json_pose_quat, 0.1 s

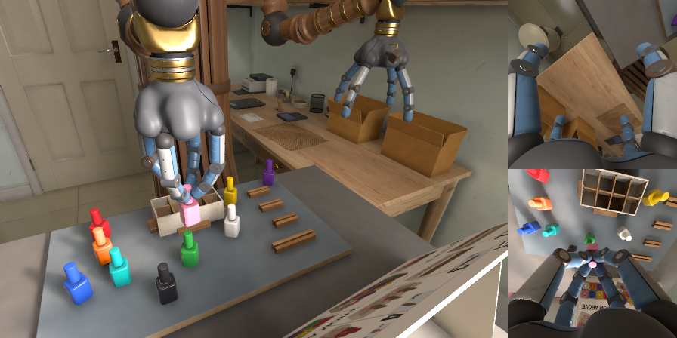R 637 -366 181, 1 0 -100, 71 70 0, 11, tips 0 -15 179, 15 0 179, 0 15 179, -15 0 179. L 598 222 218, 0 -1 -100, 0 -100 1, 195, tips 0 110 179, 110 0 179, 0 -110 179, -110 0 179. Camera 1020 -528 445, -68 54 -49, 61 79 2
{"right": {"position": [0.637, -0.366, 0.181], "rotation": [0.005, 0.386, 0.923, 0.000], "gripper": 0.011, "thumb": [0.000, -0.015, 0.179], "index": [0.015, 0.000, 0.179], "middle": [0.000, 0.015, 0.179], "ring": [-0.015, 0.000, 0.179]}, "left": {"position": [0.598, 0.222, 0.218], "rotation": [0.003, 1.000, -0.001, 0.002], "gripper": 0.195, "thumb": [0.000, 0.110, 0.179], "index": [0.110, 0.000, 0.179], "middle": [0.000, -0.110, 0.179], "ring": [-0.110, 0.000, 0.179]}}

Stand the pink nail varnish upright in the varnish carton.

{"right": {"position": [0.606, -0.369, 0.179], "rotation": [-0.001, 0.414, 0.910, -0.003], "gripper": 0.000, "thumb": [0.000, -0.006, 0.174], "index": [0.000, 0.001, 0.170], "middle": [0.000, 0.000, 0.170], "ring": [-0.001, 0.000, 0.171]}}
